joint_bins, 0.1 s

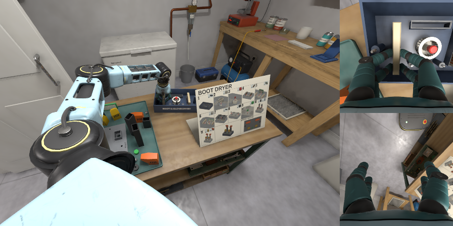R joints -11 131 25 120 -49 79 129, 382 -260 313, 0 0 -100, 0 100 0, 112, tips 19 -66 131, 19 66 131, -19 66 131, -19 -66 131. L joints 79 67 -94 77 -102 69 -34, 531 485 74, 15 15 -98, 67 -74 -1, 8, tips 18 12 130, 19 -12 130, -19 -12 130, -19 12 130. Torso joints 705. Base. Head 42 48. Camera 112 54 603, 49 45 -75, 67 -74 0

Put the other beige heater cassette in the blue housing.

128 128 128 128 128 128 128 255 128 128 128 128 128 128 128 128 128 128 128 128 127 128 128 128 128 127 128 0 128 128 128 128 128 128 128 128 128 128 128 128 128 128 128 128 128 128
